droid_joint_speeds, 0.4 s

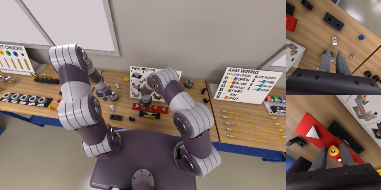R joints -35 42 31 84 0 23 163, 393 45 91, 0 0 -100, 80 -60 0, 40. L joints 24 20 30 106 0 23 -4, 371 329 182, 0 0 -100, -36 93 0, 19. Torso joints 846. Base. Head 8 57. Camera 12 12 859, 53 8 -84, 14 -99 0

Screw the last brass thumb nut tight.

[0.00, 0.01, 0.01, -0.02, 0.04, 0.00, -1.73, 0.58, 0.00, 0.00, 0.00, 0.00, 0.00, 0.00, 0.00, 0.79, 0.000, 0.000, 0.000, 0.000, 0.00, 0.00]
